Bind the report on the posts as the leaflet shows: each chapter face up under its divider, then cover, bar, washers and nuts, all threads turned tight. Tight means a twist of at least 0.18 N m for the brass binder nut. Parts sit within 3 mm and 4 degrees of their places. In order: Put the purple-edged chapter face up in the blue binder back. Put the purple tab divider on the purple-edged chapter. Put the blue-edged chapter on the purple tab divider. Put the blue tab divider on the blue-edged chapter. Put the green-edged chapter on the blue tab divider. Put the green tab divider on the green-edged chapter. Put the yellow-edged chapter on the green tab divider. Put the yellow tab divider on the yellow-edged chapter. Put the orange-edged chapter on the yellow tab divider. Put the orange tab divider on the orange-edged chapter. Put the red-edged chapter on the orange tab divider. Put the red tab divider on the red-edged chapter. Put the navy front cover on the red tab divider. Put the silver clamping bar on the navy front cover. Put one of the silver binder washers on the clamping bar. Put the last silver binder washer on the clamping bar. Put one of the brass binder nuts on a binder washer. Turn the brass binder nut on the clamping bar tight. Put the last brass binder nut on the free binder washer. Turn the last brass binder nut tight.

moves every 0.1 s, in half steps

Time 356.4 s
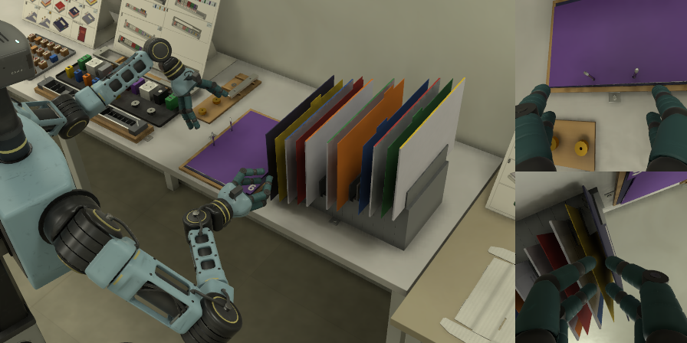C541 R486768548566507575429473565009t519487631i519513632m481513631r481487631e460750432 L445774633553584485440524424111t519566631i519434631m481434631r481566631e358746595

R565468454475488446500
R544476467483492463500
R523488482
hold
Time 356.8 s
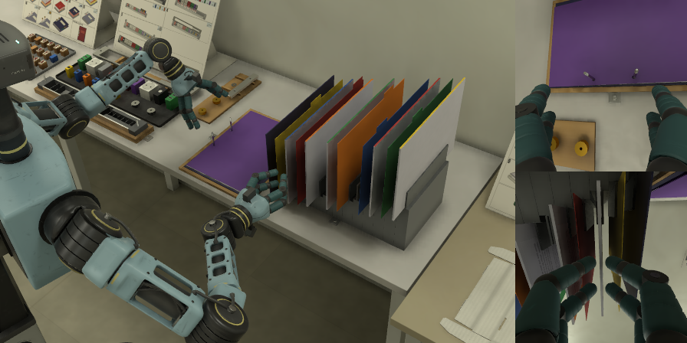C541 R495764542562500578422499562009t519487631i519513632m481513631r481487631e463743425 L446774633553584485440524424111t519566631i519434631m481434631r481566631e358746595

hold
hold
hold
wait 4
R504500509
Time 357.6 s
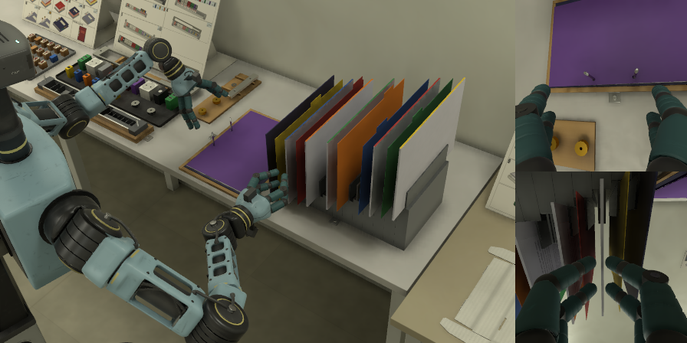C541 R495764542563500578422500563009t519487631i519513632m481513631r481487631e463743425 L445774633553584485440524424111t519566631i519434631m481434631r481566631e358746595

R513500520
R519498528
R523498529
R521498530
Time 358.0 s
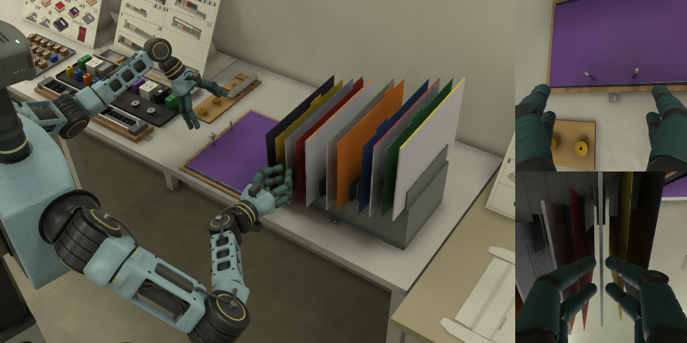C541 R498764546562500578422500562009t519487631i519513632m481513631r481487631e464744429 L446774633553584485440524424111t519566631i519434631m481434631r481566631e358746595

R520498526
R514498517
hold
hold
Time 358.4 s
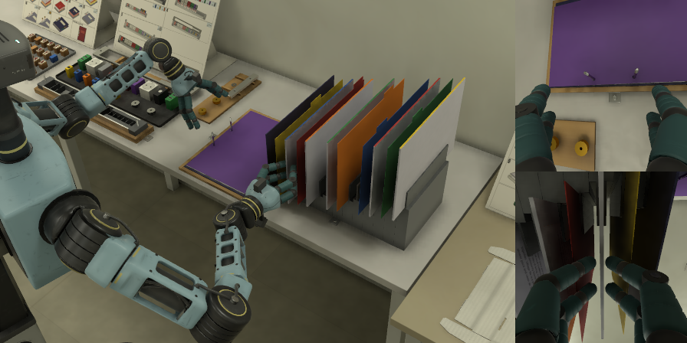C541 R501764549563500578422500563009t519487631i519513632m481513631r481487631e464745432 L445774633553584485440524424111t519566631i519434631m481434631r481566631e358746595

R498498500t500505500i500494500m500495500r500505500
hold
Rt500505500i500494500m500494500
Rt500505500i500495499m500494500r500505500
Rt500505498i500492496m500493497r500507497
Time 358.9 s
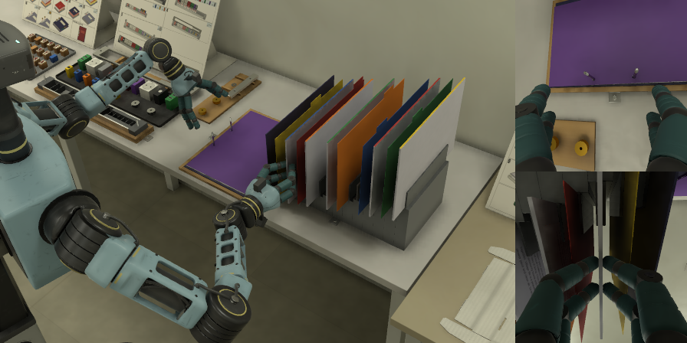C541 R500764550563500578422500563001t519491632i519508632m481508632r481491632e464745432 L445774633553584485440524424111t519566631i519434631m481434631r481566631e358746595

Rt500515492i500477486m500478487r500522488
Rt500523485i500464474m500466475r500534476
Rt500526483i500462470m500463471r500537472
R498496499t500525484r500536472
R498476499
R498450499t500524484
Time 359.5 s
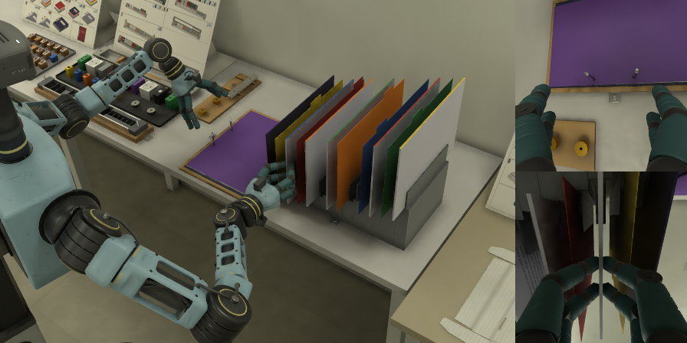C541 R500762550562500578422500562000t519493630i519506631m481506631r481493630e464745432 L446774633553584485440524424111t519566631i519434631m481434631r481566631e358746595

R500418498
R500394498e525454492
R499372496e529444493
R498358499
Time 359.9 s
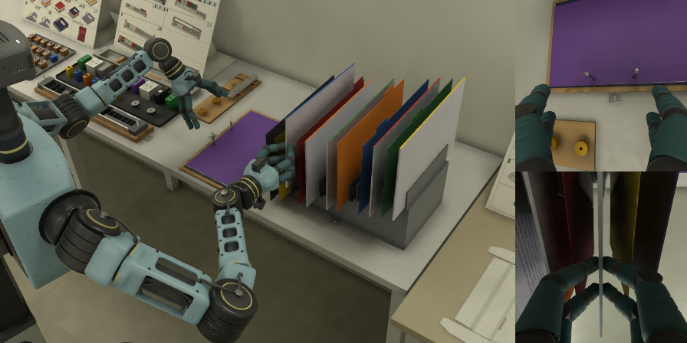C541 R501746550563501578422500563000t519493630i519506631m481506631r481493630e468738430 L445774633553584485440524424111t519566631i519434631m481434631r481566631e358746595

R498350499
R498346499
R498346499
R494350499504498499500
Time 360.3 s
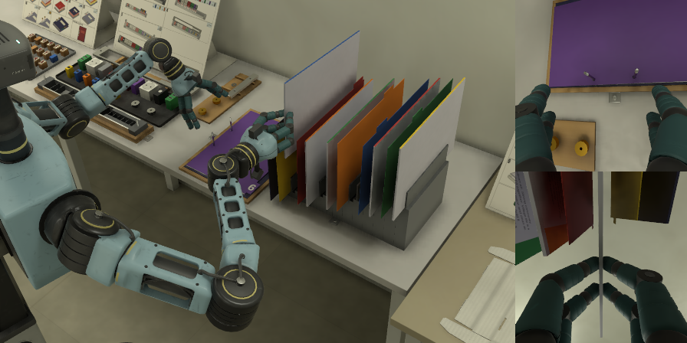C541 R501721550563501578422500563000t519493630i519506631m481506631r481493630e472728430 L446774633553584485440524424111t519566631i519434631m481434631r481566631e358746595

R476372512512496505500e519456526
R457402527521494511500
R436450542531492519500
R424492551537490524500
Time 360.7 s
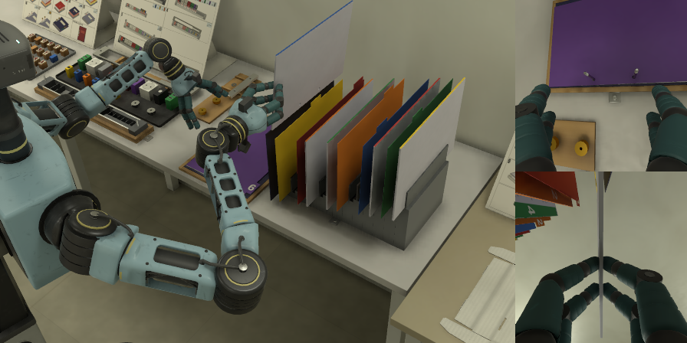C541 R494707554560497580421487559000t519493630i519506631m481506631r481493630e475724436 L445774633553584485440524424111t519566631i519434631m481434631r481566631e358746595

R416520555539490528500
R414532555540490530500
R412536556542490531500
R412538556542488531500e463578570
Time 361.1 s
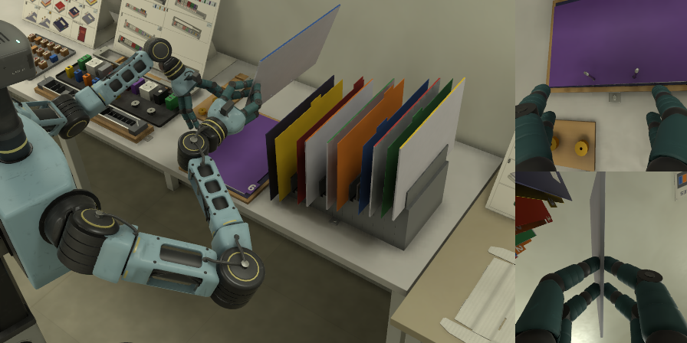C541 R480712564557490582422461549000t519494629i519507631m481507631r481493630e472735447 L446774633553584485440524424111t519566631i519434631m481434631r481566631e358746595

R414542555542488531500
R418548552540488530500t500523486i500463471m500464470
R425556546540488530500
R432564541540488530500
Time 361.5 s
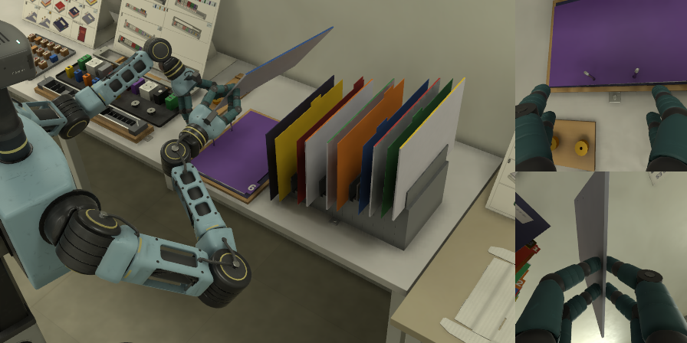C541 R468720573554482582429438533000t519494629i519507631m481507631r481494630e464748457 L445774633553584485440524424111t519566631i519434631m481434631r481566631e358746595

R438574535540488532500e431568529
R447586527540488532500e430562518
R454596521540488530500e433554512
R460606515540488530500t500521488i500462470m500462469r500534474e436548509
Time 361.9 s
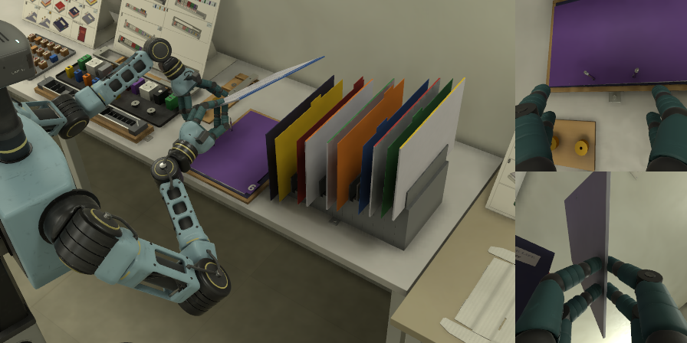C541 R459734578554473580441421513000t519495629i519508632m481508631r481495629e453759461 L445774633553584485440524424111t519566631i519434631m481434631r481566631e358746595

R464612513540488530500e443540511
R468616512540488530500e449530518
R470618511540488530500i500461469r500533475e453522526
R471616509540488530500e455516535
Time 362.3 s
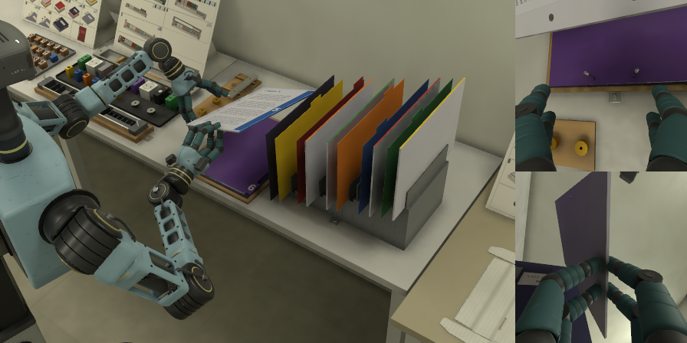C541 R454753580554466577455411492000t519495629i519508632m481508632r481495629e444765463 L445774633553584485440524424111t519566631i519434631m481434631r481566631e358746595

R475610508537490528500e456512541
R481600505533490527500m500461467r500532476e459506545
R486588503530492524500
R492572500525492519500
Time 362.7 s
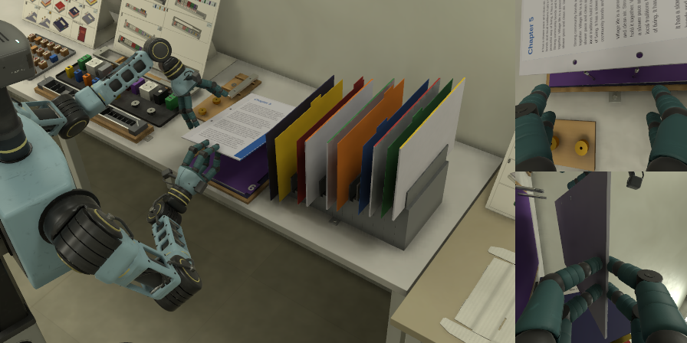C541 R451770582556460572470409473000t519495629i519508632m481508632r481495629e437766470 L445774633553584485440524424111t519566631i519434631m481434631r481566631e358746595

R496548499517494512500
hold
Rt500520489i500460468r500531477
hold
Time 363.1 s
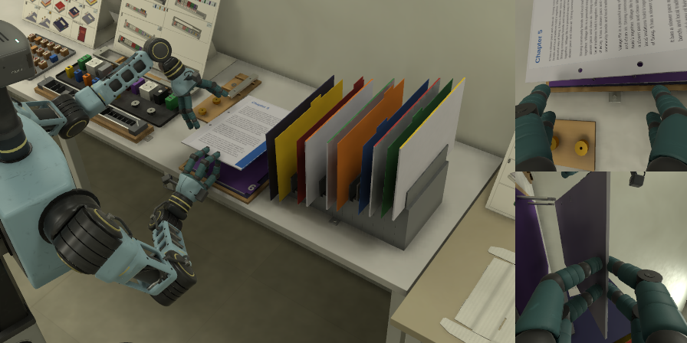C541 R451774582556459571474409468000t519495629i519508632m481508632r481495629e434766474 L445774633553584485440524424111t519566631i519434631m481434631r481566631e358746595

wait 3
R501496496
R503496493
Rt500519490i500460467m500460466r500531478
hold
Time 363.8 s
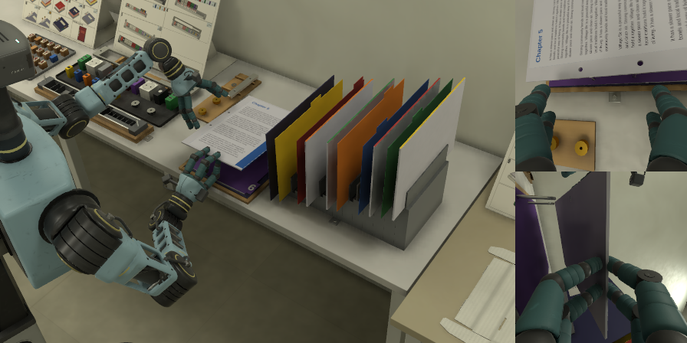C541 R451774581557459572474409468000t519495629i519508632m481508632r481495629e434766473 L445774633553584485440524424111t519566631i519434631m481434631r481566631e358746595

hold
hold
R500498498499500502500
R500500498497502505500
R500504498
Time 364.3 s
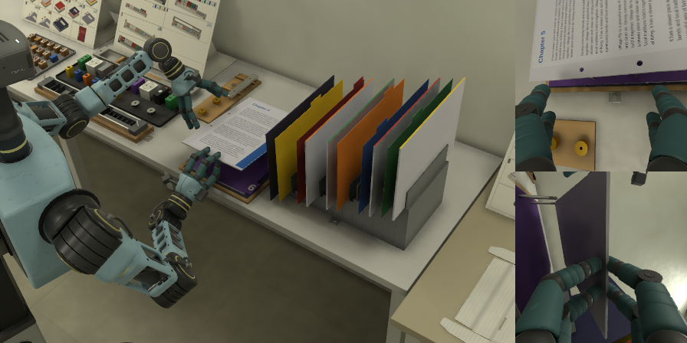C541 R451775581558461572476408470000t519495629i519508632m481508632r481495629e434767472 L445774633553584485440524424111t519566631i519434631m481434631r481566631e358746595

R500506498
R500508498i500460466m500460465r500530479
R500510498
R500512498
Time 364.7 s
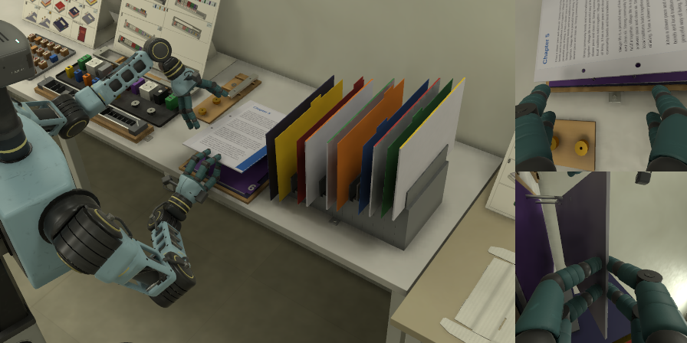C541 R452777582558462572476408470000t519495629i519508632m481508632r481495629e433767473 L445774633553584485440524424111t519566631i519434631m481434631r481566631e358745595

R500514498
R500514498500500500500
R501516498497500503500
R501514498490500509500
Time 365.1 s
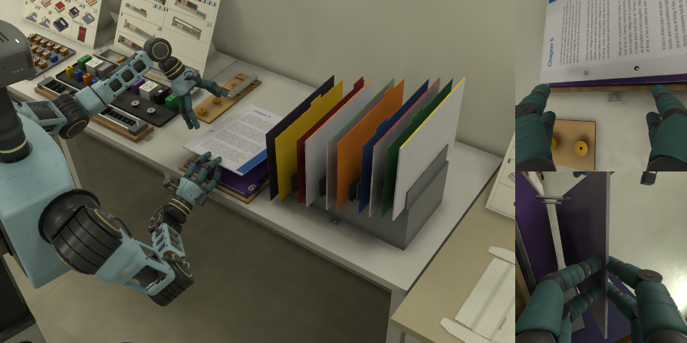C541 R452780582559463572477407471000t519495629i519508632m481508632r481495629e432767474 L445774633553584485440524424111t519566631i519434631m481434631r481566631e358746595

R501510496481500515500t500518491i500460465m500460464r500530480
R499506496475500518500
R499504496476500520500
R499502496483500514500i500459464m500460464
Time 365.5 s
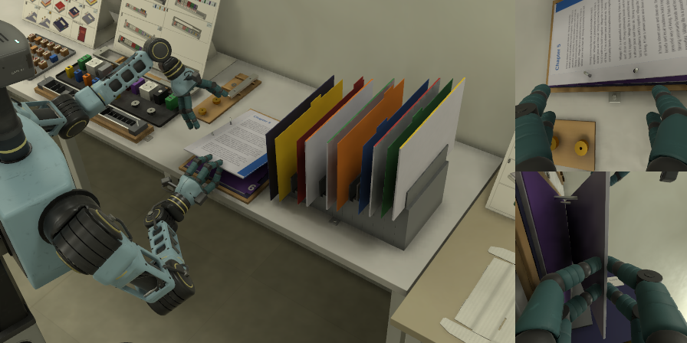C541 R452781582562480576488402484000t519494629i519507631m481508631r481494629e433768469 L445774633553584485440524424111t519566631i519434631m481434631r481566631e358745595

hold
hold
R500498498
hold
hold
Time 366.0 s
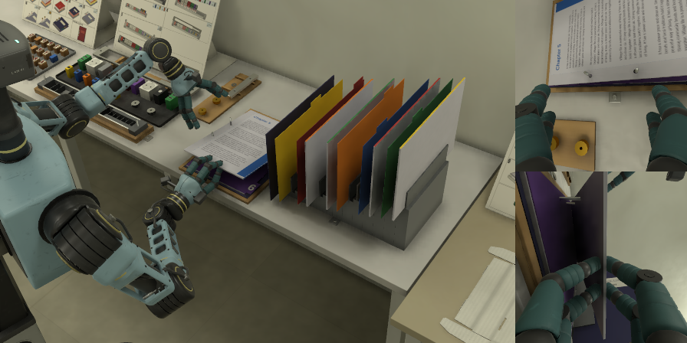C541 R452782582562483577490401486000t519494629i519507631m481507631r481494629e433769468 L445774633553584485440524424111t519566631i519434631m481434631r481566631e358745595

R500498498490500509500t500510496i500476486m500476485r500517491
R499498496477500518500t500501500i500501500m500499500r500499500
R499500496469500524500t500498500i500502500m500502500r500498500
R500502498467500526500t500497500i500503500m500504500r500497500
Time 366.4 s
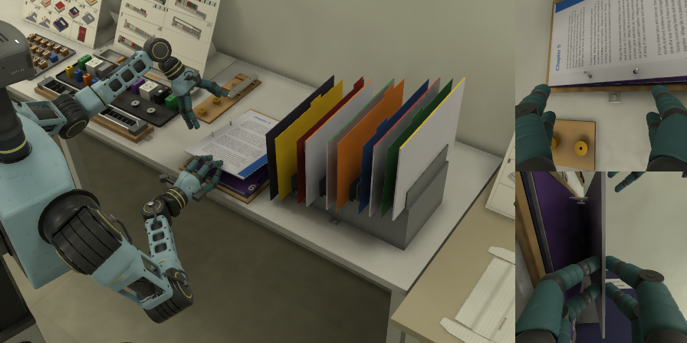C541 R452782582563498578499400499001t519492630i519510632m481510632r481492630e432770465 L445774633553584485440524424111t519566631i519434631m481434631r481566631e358745595

R502506500467500526500m500502499
R502508500466500529500t500498500
R502510501466500529500e504496509
R500514500466500529500
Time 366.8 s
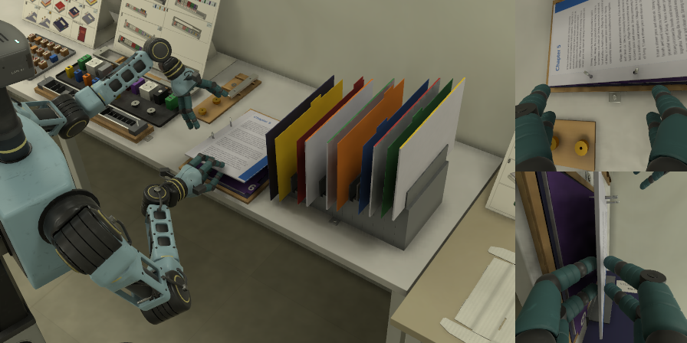C541 R452785582561523576515403518005t519489630i519511632m481511631r481489630e431770464 L445774633553584485440524424111t519566631i519434631m481434631r481566631e358745595

R500514502465498527500t500500499
R498514499469498526500
R481512482478498520500t500501499
R470506462486500510500t500498501i500497499m500498500r500499500
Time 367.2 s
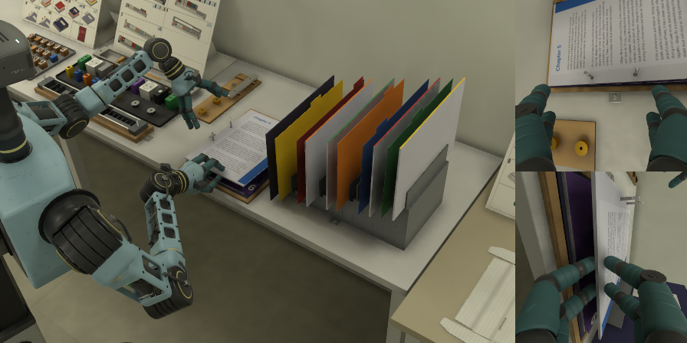C541 R451788581556542571527409533005t519489629i519511632m481511631r481489630e432769467 L445774633553584485440524424111t519566631i519434631m481434631r481566631e358745595

R489494443490498492500t500501500i500491496m500493497r500505498
R519478434489496478500t500505499i500486494m500488495r500510496
R554466426484492467500t500507497i500489494m500488494r500511495e557488437
R575458419480490459500t500499501i500507502m500505502r500496502e572478430
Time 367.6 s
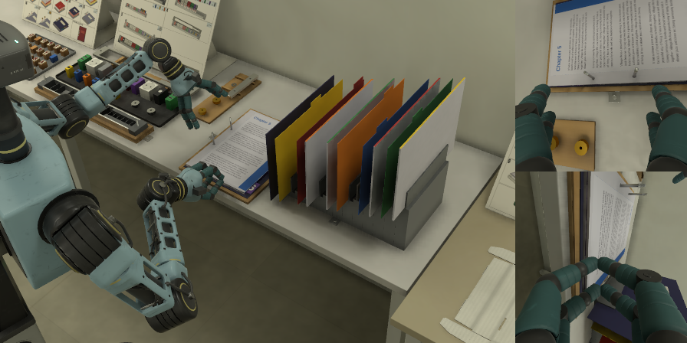C541 R454784570559541570516410540000t519491629i519503628m481505629r481493629e435770459 L445774633553584485440524424111t519566631i519434631m481434631r481566631e358745595

R595452414478488452500t500498502e583466423
R608446411477488448500e583456417
R619442410475488444500e584444410
R623440410474488442500e579432407
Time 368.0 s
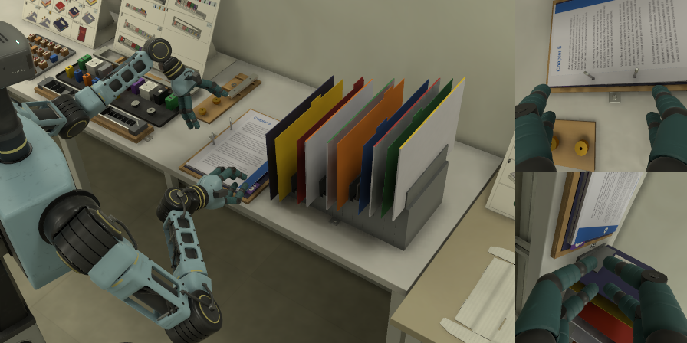C541 R471776556564533569487416552006t519488631i519511631m481511631r481489631e448764445 L445774633553584485440524424111t519566631i519434631m481434631r481566631e358746595

R623440410474488442500e570422405
R623440410474488442500e562414403
R623440410474488442500
R621440410474486442500
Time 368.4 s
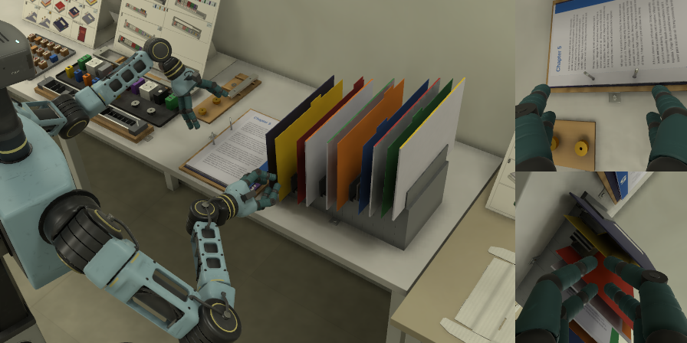C541 R491766542568522570458433562006t519488631i519511631m481511631r481488631e459750429 L445774633553584485440524424111t519566631i519434631m481434631r481566631e358746595

R621440410474486442500
R621440410474486442500
R621440410474488442500
R619440410475488444500
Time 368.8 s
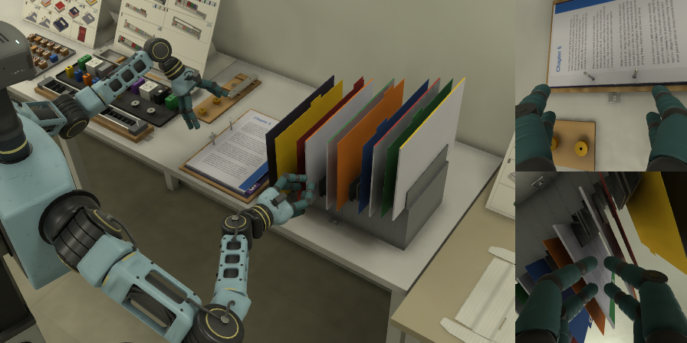C541 R511756527567511573436460565006t519488631i519511631m481511631r481488631e462735415 L445774633553584485440524424111t519566631i519434631m481434631r481566631e358746595

R619440410473488445500
R617442411473486445500
R605448422476488450500
R585460435480490459500e496470482
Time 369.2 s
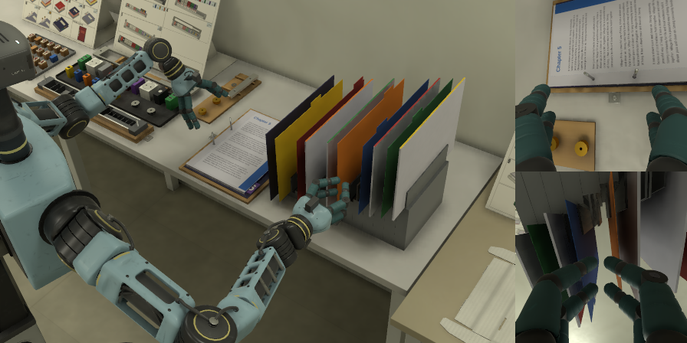C541 R529747514563502577423491563006t519488631i519511631m481511631r481488631e461725406 L446774633553584485440524424111t519566631i519434631m481434631r481566631e358746595

R553476457
R526486478495498487500
hold
hold
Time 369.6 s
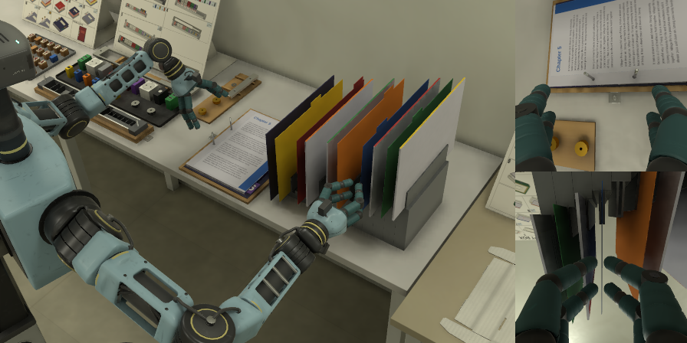C541 R535745510562500578422499562006t519488631i519511631m481511631r481488631e460722405 L446774633553584485440524424111t519566631i519434631m481434631r481566631e358745595

hold
hold
R504498509
R513498520
R521498528
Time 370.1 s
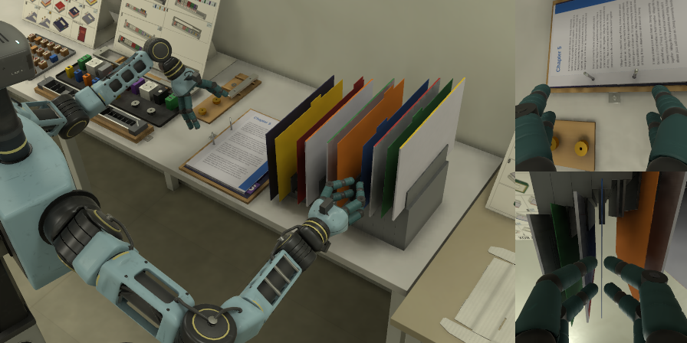C541 R536745512562500578422500562006t519488631i519511631m481511631r481488631e461723406 L446773633553584485440524424111t519566631i519434631m481434631r481566631e358745595

R524498531
R521498530
R519498528
R513498520
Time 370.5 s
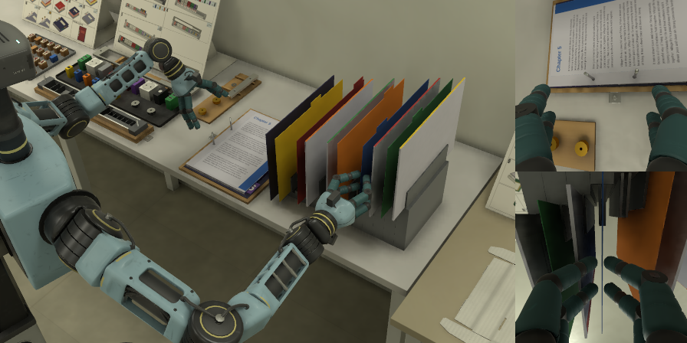C541 R540745517562500578422499562006t519488631i519511631m481511631r481488631e463728411 L446774633553584485440524424111t519566631i519434631m481434631r481566631e358746595

hold
hold
Rt500505500i500496500m500495500r500504500
hold
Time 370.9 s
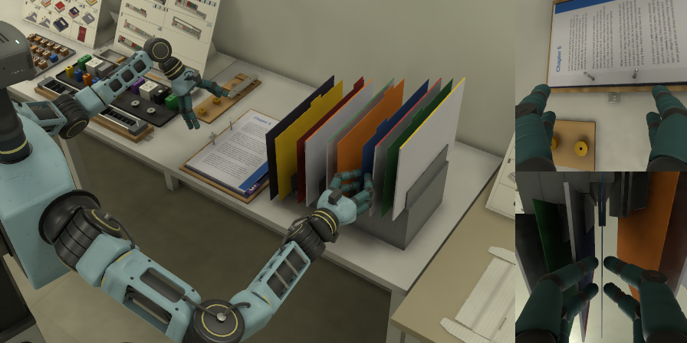C541 R541745518562500578422499562002t519491631i519510631m481509631r481490631e464729412 L445774633553584485440524424111t519566631i519434631m481434631r481566631e358746595

Rt500506500i500495500m500495500r500504500
Rt500504500i500500501m500499500r500504500
Rt500502499i500498499m500498499r500501500
Rt500511494i500483491m500483491r500515492
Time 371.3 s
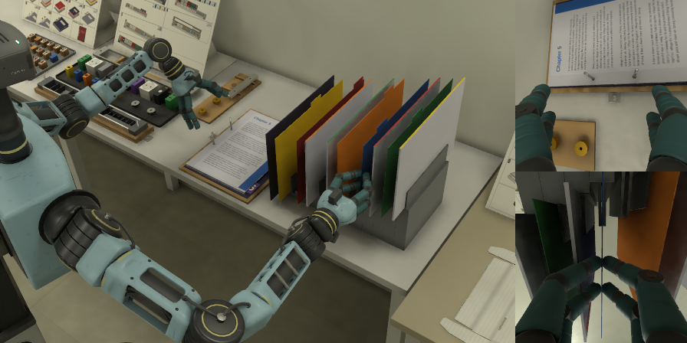C541 R541745518562500578422499562000t519494632i519509631m481508631r481493631e464729412 L446774633553584485440524424111t519566631i519434631m481434631r481566631e358746595

Rt500520487i500469479m500469479r500528481
Rt500526482i500462470m500462470r500535472
R498494499t500525483i500464471m500463471r500534473
R497476497t500524484i500464472r500533474
R498450499
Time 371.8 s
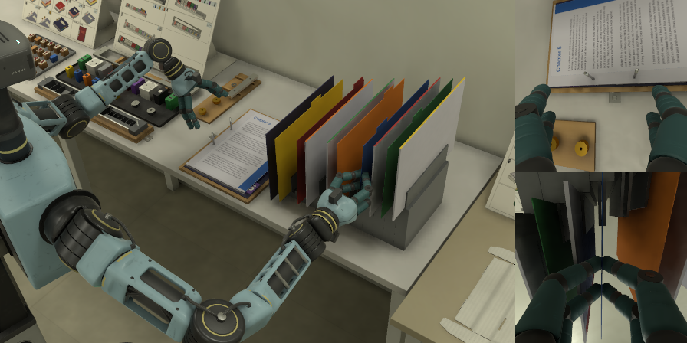C541 R541744518562500578422500562000t519496630i519506630m481506630r481495629e464728412 L446774633553584485440524424111t519566631i519434631m481434631r481566631e358746595

R498420499507500494500
R498396499516500488500
R498378499524500480500
R498366499527500477500
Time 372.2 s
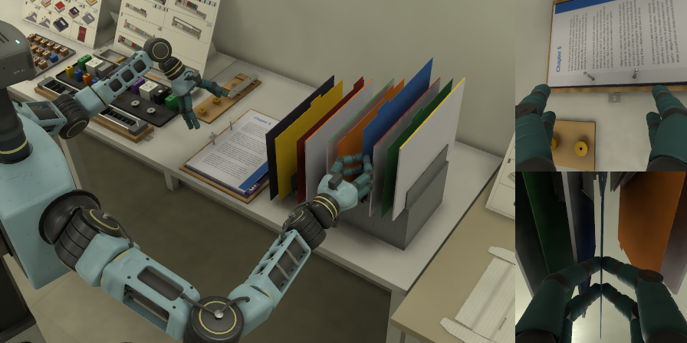C541 R541729517562492578422500562000t519496630i519506630m481505630r481495630e464725411 L445773633553584485440524424111t519566631i519434631m481434631r481566631e358746595

R498358500531500476500e506500509
R496354501531500476500
R496350501531500474500
R491356504531500476500
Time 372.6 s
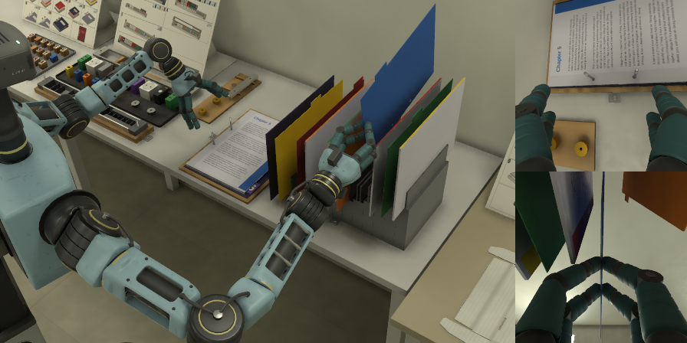C541 R541706518560472575422500562000t519496630i519506630m481505630r481495630e465724412 L446774633553584485440524424111t519566631i519434631m481434631r481566631e358746595

R472380519534498486500
R445418538534496498500
R417470559530494514500
R402514570524492525500
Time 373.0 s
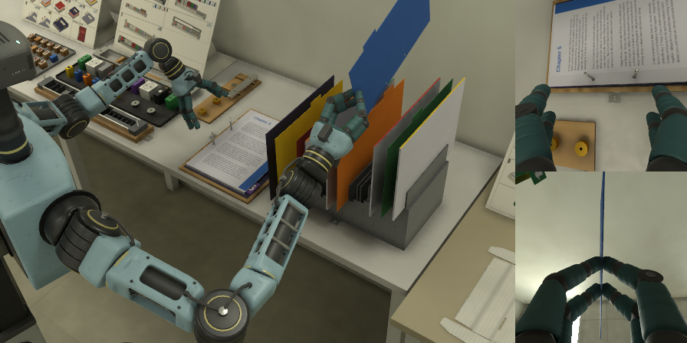C541 R535690522558456569421491560000t519496630i519506630m481505630r481495630e467726417 L446774633553584485440524424111t519566631i519434631m481434631r481566631e358746595

R391546577520490532500
R389560579519488537500e505542546
R389562579519488537500e503548555
R389562579519488537500e501554564
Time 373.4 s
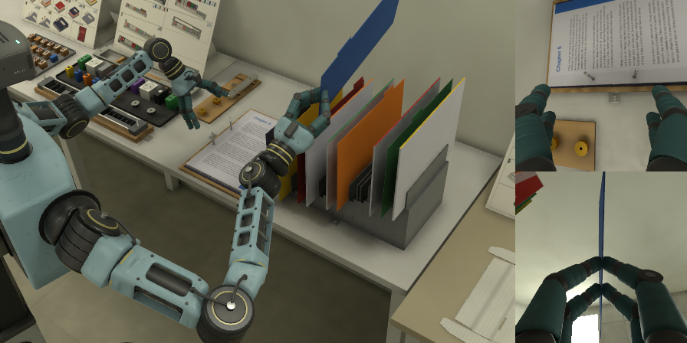C541 R517699535562460568421469554000t519496630i519506630m481505630r481495630e468732424 L446773633553584485440524424111t519566631i519434631m481434631r481566631e358746595

R389562579518488535500
R389562579518486535500
R389560579518486535500
R389560578519486537500
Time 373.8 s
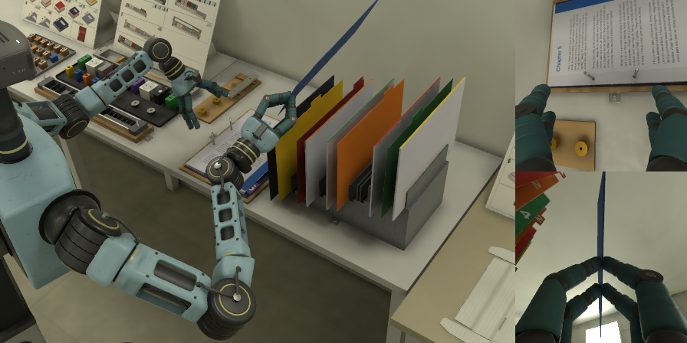C541 R500709549565466568426449544000t519496630i519506630m481505630r481495630e467743436 L446774633553584485440524424111t519566631i519434631m481434631r481566631e358746595

R391560577519488537500e462566591
R391560577517488537500e456562593
R391560577516488535500e447556590
R389562578518488535500e439554588
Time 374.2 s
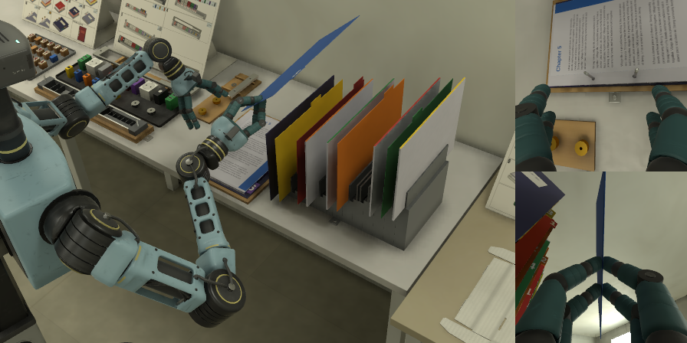C541 R483719562567473569437430533000t519496630i519506630m481505630r481495630e460754451 L445774633553584485440524424111t519566631i519434631m481434631r481566631e358746595

R391564577518488535500e431550584
R392566575519486537500e428544579
R399576567519486539500e427540564
R407588559520486541500e428534550
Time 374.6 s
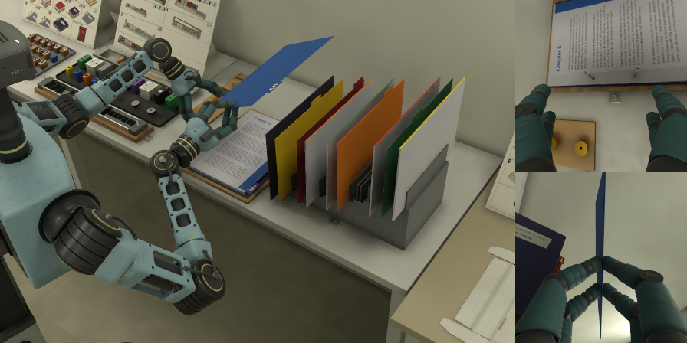C541 R465731575567479571451415521000t519496630i519506630m481505630r481495630e448762464 L445774633553584485440524424111t519566631i519434631m481434631r481566631e358746595

R424602543520486542500e435532528
R441616528521484544500e445528509
R456626512521484544500e455526490
R468630503522484542500e463522484
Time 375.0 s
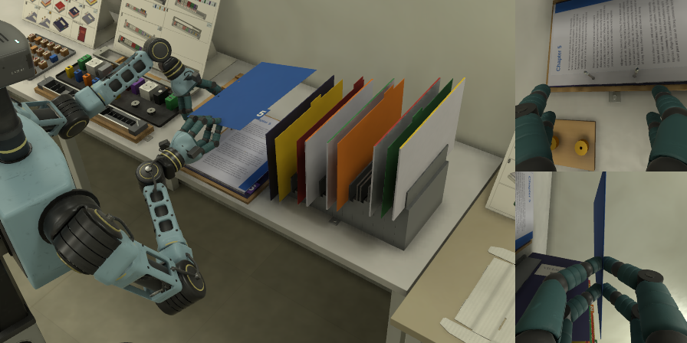C541 R454749581566486574472404507000t519496630i519506630m481505630r481495630e438767467 L445774633553584485440524424111t519566631i519434631m481434631r481566631e358746595

R479624499519488537500e474516484
R485610497516490531500t500523485i500464471r500533475
R493592496512492524500
R495574497508494519500
